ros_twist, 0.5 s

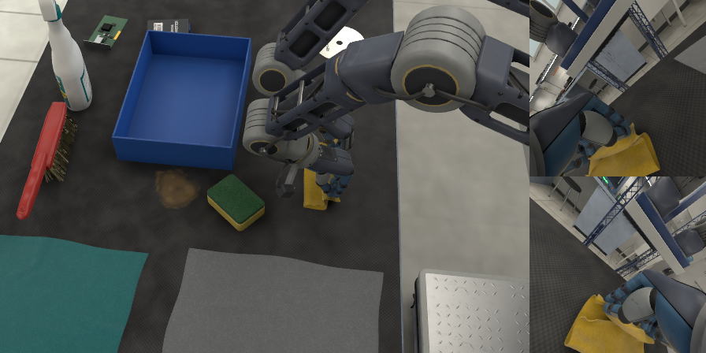R 626 -142 36, -13 0 -99, -96 25 13, 0, tips 13 29 104, 18 40 105, 4 40 105, -10 38 102. L 625 -33 38, -13 0 -99, 96 24 -12, 0, tips 12 -31 104, 17 -38 104, 3 -36 105, -11 -38 102. Camera 698 624 953, 5 -59 -80, -99 -11 1

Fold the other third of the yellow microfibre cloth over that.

right_twist: {linear: {x: -0.025, y: 0.002, z: -0.002}, angular: {x: 0.00, y: -0.07, z: 0.00}}
right_gripper: {position: 0.000}
right_thumb: {thumb_x: 0.000, thumb_y: 0.002, thumb_z: -0.001}
right_index: {index_x: 0.000, index_y: -0.003, index_z: -0.001}
right_middle: {middle_x: 0.000, middle_y: 0.000, middle_z: 0.000}
right_ring: {ring_x: 0.000, ring_y: 0.000, ring_z: 0.000}
left_twist: {linear: {x: -0.026, y: -0.002, z: -0.001}, angular: {x: 0.00, y: -0.07, z: 0.00}}
left_gripper: {position: 0.016}
left_thumb: {thumb_x: -0.002, thumb_y: 0.035, thumb_z: 0.007}
left_index: {index_x: 0.003, index_y: -0.044, index_z: 0.010}
left_middle: {middle_x: -0.002, middle_y: -0.041, middle_z: 0.005}
left_ring: {ring_x: -0.001, ring_y: -0.039, ring_z: 0.003}
